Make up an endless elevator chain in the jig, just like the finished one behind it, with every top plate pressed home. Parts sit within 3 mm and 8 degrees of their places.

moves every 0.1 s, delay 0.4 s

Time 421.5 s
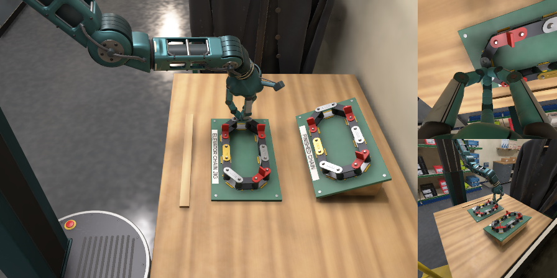C544 R524670454500600500428500431000t500494653i507504652m494503653e449597429

hold
hold
hold
R500503499
R499500499
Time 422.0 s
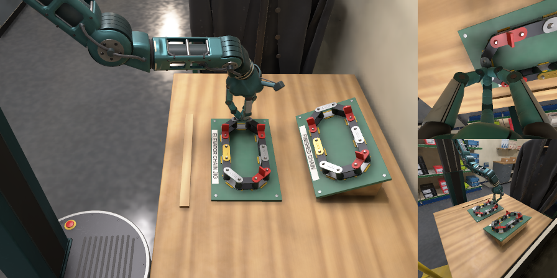C544 R524670454500600500428500431000t500494653i507504652m494503653e449597429

R499496499
R499492499
R499487500
R498484500
R498482501
R497483501
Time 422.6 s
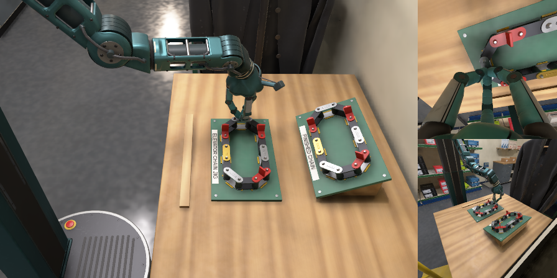C544 R524669453500600500428500431000t500494653i507504652m494503653e448597429

R498489500
R499496500
hold
hold
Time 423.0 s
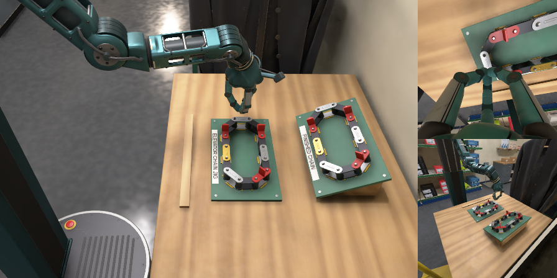C544 R523662454500600500428500431000t500494653i507504652m494503653e446599429

R497494501t500508495i491495494m511494492
R493488501t500484501i512507501m489506500
R488485501t500460501i533519502m466520501
R485485502t500450500i538522502m461523501
R483487502i533519499m466520499
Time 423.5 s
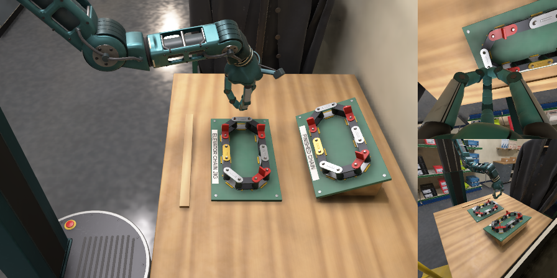C544 R523660454500600500428500431000t500494653i507504652m494503653e446599429

R481489502m481511498
R481490501
R481491501
R481492502
